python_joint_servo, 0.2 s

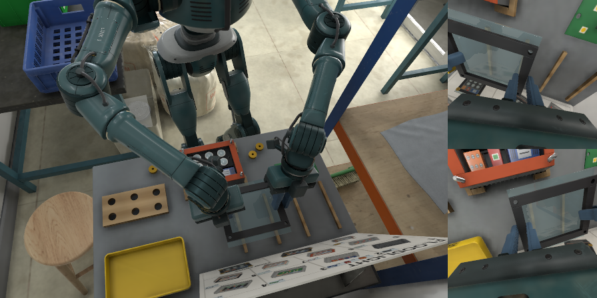R joints 90 34 -101 65 -77 73 -139, 588 -218 71, 3 18 -98, 21 96 18, 18. L joints 85 -6 -94 41 -92 64 -144, 624 -76 71, 24 -23 -94, 21 96 -18, 18. Torso joints 375. Base. Camera 759 -321 738, -44 24 -86, 44 90 3
right.servo_j([1.574, 0.601, -1.769, 1.142, -1.343, 1.277, -2.429])
right.gripper.move(0.018)
left.servo_j([1.476, -0.104, -1.637, 0.712, -1.613, 1.120, -2.508])
left.gripper.move(0.018)
torso.move(0.375)
base.move(0.000, 0.000, 0.000)

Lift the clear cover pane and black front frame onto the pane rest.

right.servo_j([1.513, 0.586, -1.773, 1.110, -1.362, 1.217, -2.450])
right.gripper.move(0.013)
left.servo_j([1.421, -0.129, -1.652, 0.651, -1.627, 1.071, -2.536])
left.gripper.move(0.014)
